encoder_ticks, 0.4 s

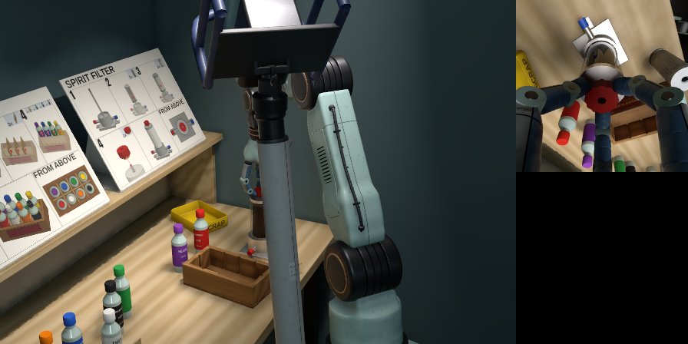R joints 9 13 94 2 64 -163, 464 -68 181, -1 0 -100, -90 44 1, 29, tips 0 -23 146, 20 11 147, -19 12 146. Torso joints 230. Base. Camera -851 728 871, 79 -47 -38, -52 -86 -1
2146,2197,3117,2068,2774,194,29,0,-23,146,20,11,147,-19,12,146,230,0,0,2048

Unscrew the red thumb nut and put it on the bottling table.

2145,2197,3114,2065,2776,744,43,0,-30,146,26,15,146,-26,15,146,230,0,0,2048
